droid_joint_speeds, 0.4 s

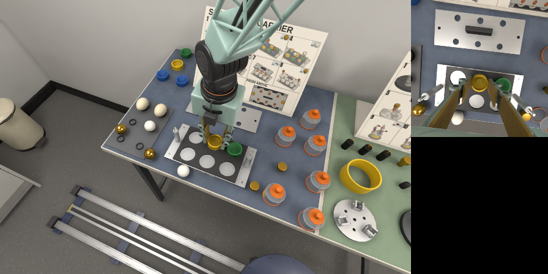R joints 38 30 122 0 28 52, 520 -388 44, 0 0 -100, -100 0 0, 51. Torso joints 59. Base. Camera 404 -31 680, 20 -47 -86, -92 -39 0

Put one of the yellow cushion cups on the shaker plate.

[0.00, 0.01, 0.00, 0.00, -0.02, 0.00, 0.74, 0.000, 0.000, 0.000, 0.000]
